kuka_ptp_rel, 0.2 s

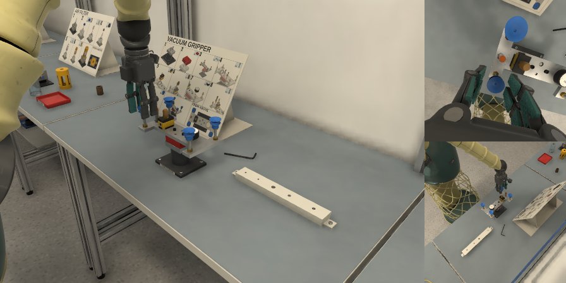R joints 141 2 27 111 -30 -38 61, 656 -3 164, 0 0 -100, -26 -97 0, 48. Torso joints 643. Camera -61 -647 576, 76 44 -48, 50 -87 -1

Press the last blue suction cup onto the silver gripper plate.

PTP_REL {A1 0.14, A2 0.08, A3 0.02, A4 0.09, A5 0.03, A6 -0.05, A7 -0.03}
GRIP(50.8)
